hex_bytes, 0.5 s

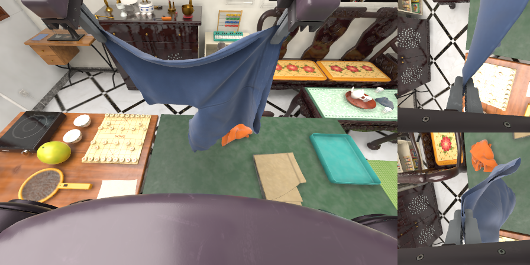R 185 142 359, 2 88 47, -4 47 -88, 3. L -239 143 371, 2 88 47, -3 47 -88, 4. Base. Head 2 58. Camera 1612, 0 85 53, 100 0 0

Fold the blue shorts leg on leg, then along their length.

800800800800800800FEE800800800800800800F18800800800800800
